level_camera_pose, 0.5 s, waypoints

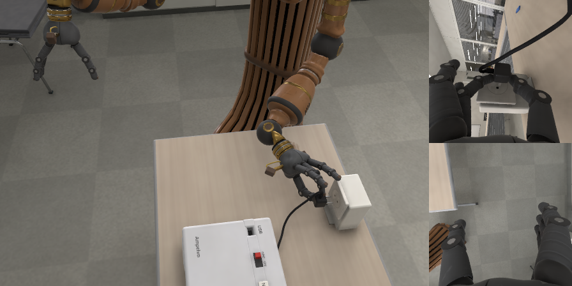R -416 685 797, -8 92 -40, -99 -13 -10, 126, tips 0 -75 145, 23 74 147, 0 74 147, -23 74 147. L 279 861 510, 50 8 -86, -13 99 2, 24, tips 0 23 145, 23 -77 145, 0 -18 144, -23 -78 145. Camera 1678, 0 78 62, 100 0 0
R396671449492592460401487490126t500500500i500500500m500500500r500500500 L570715377550508414487599502024t500500500i500500500m500500500r500500500

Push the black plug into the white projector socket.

L572715377555506417489599500009t500477491m500533482
